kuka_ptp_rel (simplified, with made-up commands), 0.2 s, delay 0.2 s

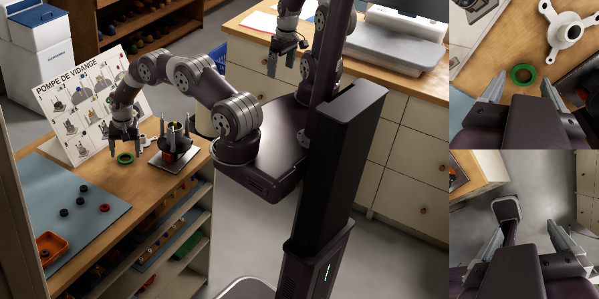R joints 28 -8 31 125 0 32 -29, 278 -306 310, 0 0 -100, 0 -100 0, 94. L joints -2 72 21 50 0 36 -42, 557 170 37, 0 0 -100, -70 -72 0, 75. Torso joints 891. Base. Camera -576 998 1159, 50 -61 -62, -74 -67 6

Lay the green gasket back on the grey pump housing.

R: PTP_REL {A1 0.05, A2 -0.04, A3 0.00, A4 0.04, A5 0.02, A6 -0.01, A7 -0.06}
L: PTP_REL {A1 -0.06, A2 0.69, A3 -0.07, A4 -0.44, A5 -0.01, A6 -0.19, A7 0.06}
